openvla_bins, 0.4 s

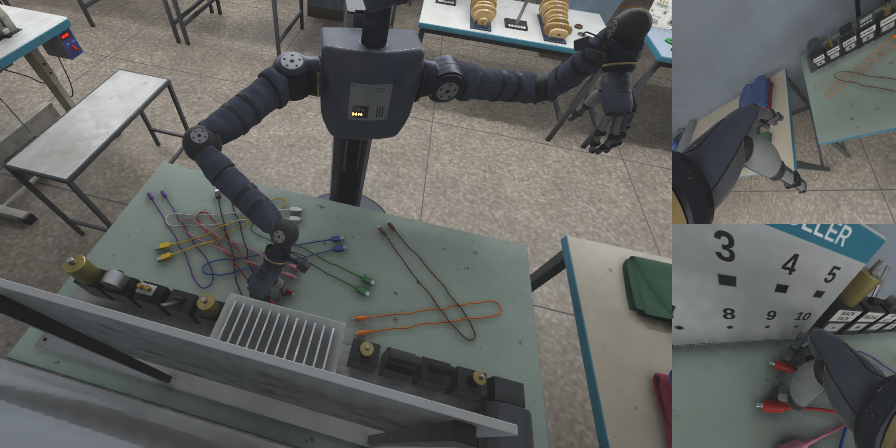R -176 223 885, 12 71 69, -75 52 -41, 11, tips 18 28 106, 18 65 108, 7 43 74, -10 40 66, -21 39 60. L 613 -227 790, -5 57 82, -6 -82 57, 96, tips 15 12 123, 21 -106 124, 4 -106 125, -13 -107 122, -28 -104 102. Base. Camera 862, 5 -57 -82

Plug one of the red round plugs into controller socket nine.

128 130 131 128 128 128 29 128 128 128 128 128 128 128 128 128 128 128 128 128 128 128 128 128 128 128 128 128 255 128 128 128 128 128 128 128 128 128 128 128 128 128 128 128 128 128 128
